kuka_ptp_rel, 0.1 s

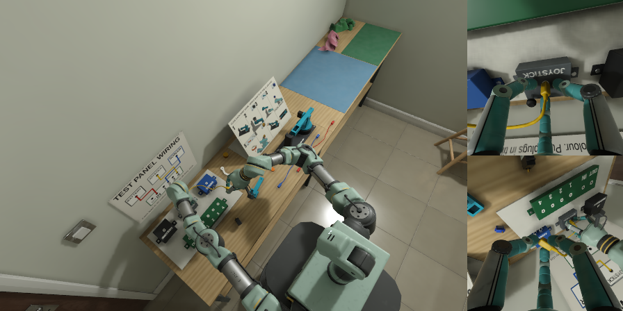R joints 71 30 -55 113 -152 112 174, 547 -65 1014, 41 35 -85, 64 55 53, 16, tips 0 -21 147, 13 6 149, -12 6 149. L joints 84 -1 -87 19 -124 90 108, 718 113 875, 17 -1 -99, -40 91 -7, 30, tips 0 23 146, 20 -12 147, -20 -11 147. Torso joints 355. Base. Camera 142 212 2069, 41 -34 -85, -75 -65 -10

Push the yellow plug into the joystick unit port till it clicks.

R: GRIP(1.1)
L: PTP_REL {A1 -0.03, A2 0.34, A3 0.09, A4 0.61, A5 0.01, A6 -0.06, A7 0.52}
L: GRIP(30.5)
